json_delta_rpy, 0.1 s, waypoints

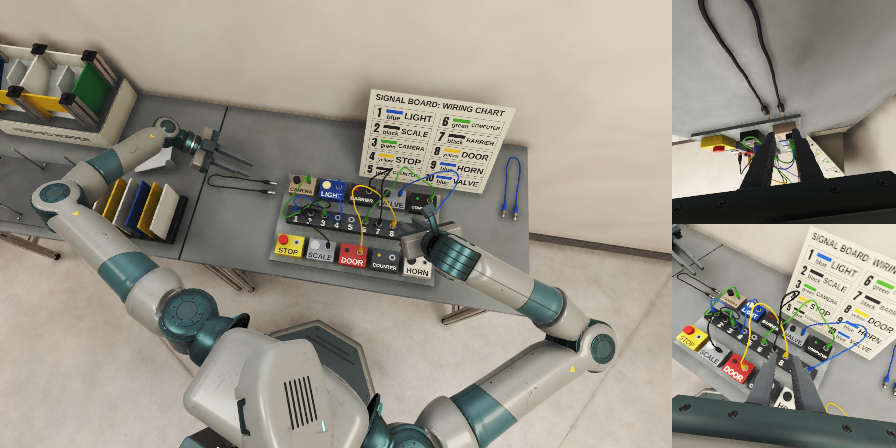R 529 -48 264, 41 41 -82, 70 -71 0, 24. L 520 486 90, 28 -77 -57, 95 32 3, 28. Base. Camera 150 -53 1157, 30 17 -94, 50 -87 0

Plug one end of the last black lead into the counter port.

{"right": {"position": {"x": 0.1, "y": -2.4, "z": 6.2}, "rotation": {"roll": -0.1, "pitch": 0.7, "yaw": 0.1}}, "left": {"position": {"x": -4.4, "y": 13.6, "z": -27.9}, "rotation": {"roll": -0.5, "pitch": 1.7, "yaw": 1.3}}}
